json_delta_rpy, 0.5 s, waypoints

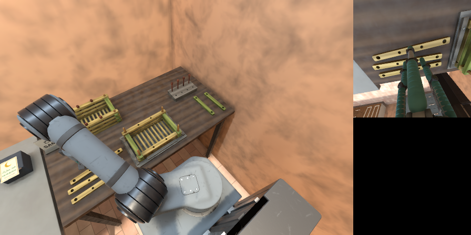R 491 280 66, 0 -1 -100, 55 -84 0, 47. Base. Camera -2 127 862, 48 -35 -80, -59 -80 0

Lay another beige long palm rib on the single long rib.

{"arm": {"position": {"x": -0.8, "y": 1.6, "z": -49.6}, "rotation": {"roll": 0.4, "pitch": -0.2, "yaw": 0.4}}, "base": {"forward": 0.0, "left": 0.1, "turn_left": 0.0}}
